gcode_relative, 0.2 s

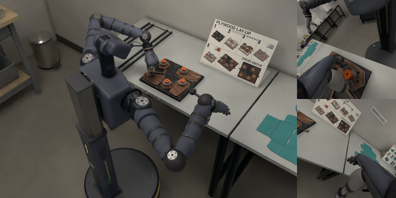R 381 -419 155, 0 0 -100, 100 0 0, 96, tips 15 -12 123, 21 106 124, 4 106 125, -13 107 122, -28 104 102. L 416 152 65, 0 1 -100, 31 95 1, 38, tips 15 -20 124, 24 -73 125, 6 -73 125, -10 -40 66, -22 -39 59. Base. Camera -476 -1035 1351, 41 56 -72, 78 -62 -4

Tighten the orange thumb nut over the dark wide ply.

T2 G91 G1 X0.2 Y-0.6 Z0.4 A0.0 B0.0 C20.3 S37.8
